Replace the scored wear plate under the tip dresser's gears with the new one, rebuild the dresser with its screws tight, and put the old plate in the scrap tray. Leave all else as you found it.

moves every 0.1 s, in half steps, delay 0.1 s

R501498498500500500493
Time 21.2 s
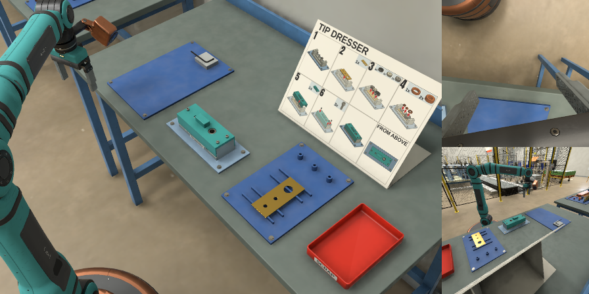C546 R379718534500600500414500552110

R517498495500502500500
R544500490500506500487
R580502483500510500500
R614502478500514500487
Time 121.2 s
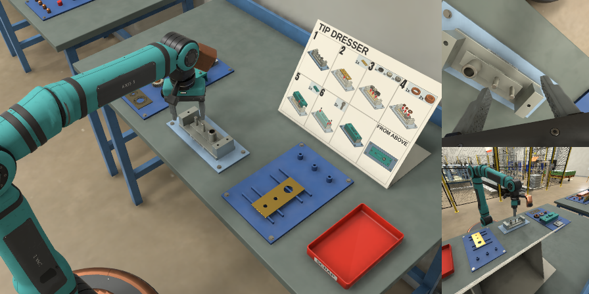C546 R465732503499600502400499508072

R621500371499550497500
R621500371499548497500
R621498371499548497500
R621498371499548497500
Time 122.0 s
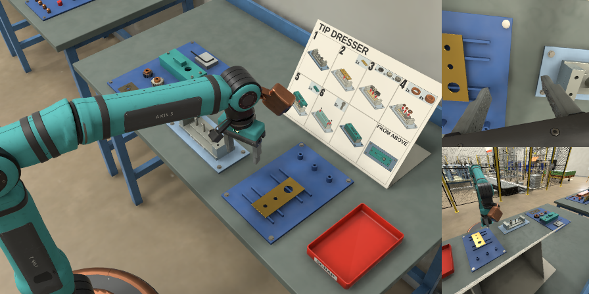C546 R503732463501600503418499558075

R608518385499542497500
R589536404499536497500
R561552434499524497500
R534556463499514497500
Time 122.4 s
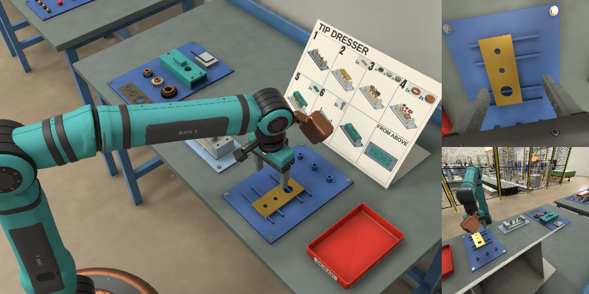C546 R519735446502600503434499575075

R514542484
R505524493
hold
hold
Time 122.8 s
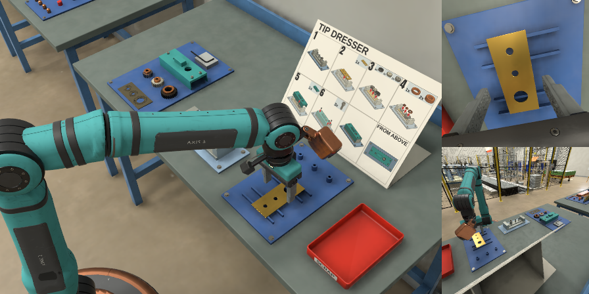C546 R522742443503600503437500578075

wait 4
R496498501
hold
hold
hold
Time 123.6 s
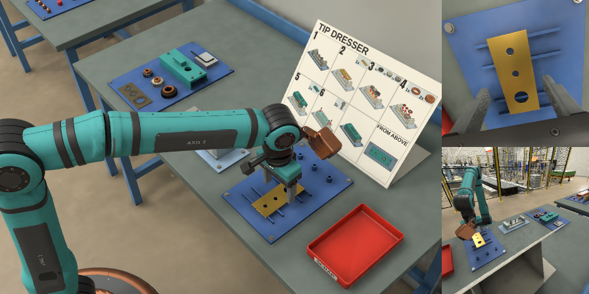C546 R522742443503600502437500578075

hold
R497512501497500503492
R497528503495500507500
R496542505
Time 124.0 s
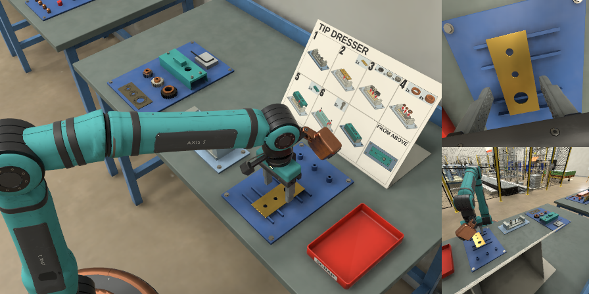C546 R522743443502600502437500578067

R497542503
R496528501
hold
R496504499
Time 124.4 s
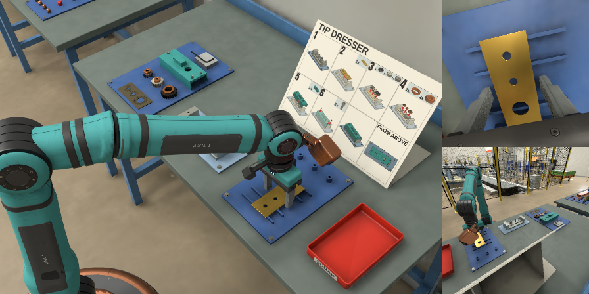C546 R522749444500600500437500578067

hold
R498498499500500500476
hold
hold
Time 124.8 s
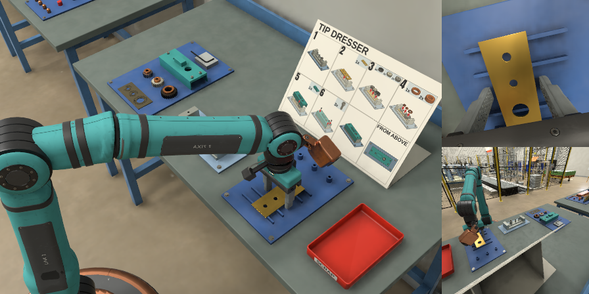C546 R522750444500600500437500578057

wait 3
R498482499
R498464499
R496432501498502499500
R489410507500506500500
